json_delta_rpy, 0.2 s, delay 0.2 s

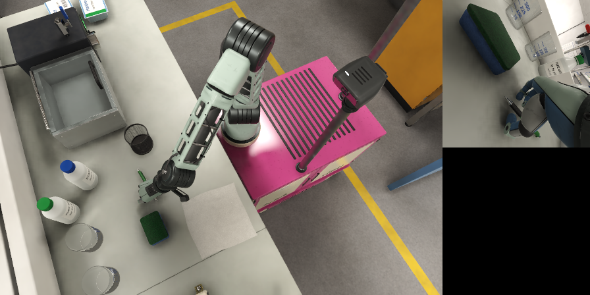R 732 122 0, 3 -31 -95, 100 8 0, 18, tips 13 18 92, 14 60 92, 6 36 61, -8 34 53, -18 33 48. Camera 631 453 1027, -18 -34 -92, -90 44 1

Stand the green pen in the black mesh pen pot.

{"arm": {"position": {"x": 0.9, "y": -4.5, "z": 6.5}, "rotation": {"roll": 0.6, "pitch": 0.3, "yaw": 0.5}, "grip": 0.23}}
